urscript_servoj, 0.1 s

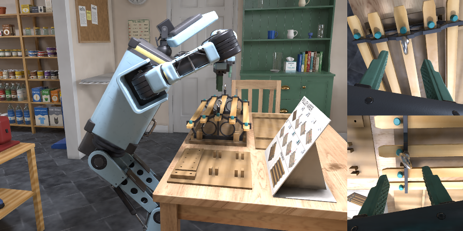R joints 147 15 -91 106 -64 89 90, 391 1 1029, 0 0 -100, -1 100 0, 50. L joints 134 69 -81 75 89 -112 -119, 502 551 1030, 0 0 -100, 82 -58 0, 50. Torso joints 355. Base. Camera 198 -1473 1250, -2 97 -23, 100 1 -2
servoj([2.5706, 0.2544, -1.5898, 1.8483, -1.1122, 1.5448, 1.5759]) # right
rq_move(139) # right
servoj([2.3370, 1.2048, -1.4115, 1.3089, 1.5551, -1.9535, -2.0805]) # left
rq_move(138) # left
set_torso([0.355])
set_base([0.000, 0.000, 0.0000])

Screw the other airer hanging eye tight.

halt
